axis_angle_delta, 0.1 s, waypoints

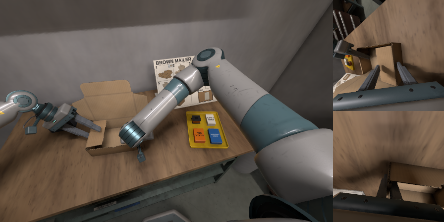R 530 19 879, 52 -4 -86, 7 100 0, 9. L 564 232 949, -4 -55 -83, 6 83 -56, 63. Base. Head -14 46. Camera 134 -16 1464, 67 -17 -72, -24 -97 0

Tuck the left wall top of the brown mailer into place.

right position: 0.1 0.2 -0.2; rotation: 0.38 0.89 0.26 0.5; gripper: 0.0
left position: 0.0 0.0 -1.6; rotation: 1.00 -0.05 0.00 14.1; gripper: 5.3
base: 0.0 0.0 0.0
head: -0.8 -1.0
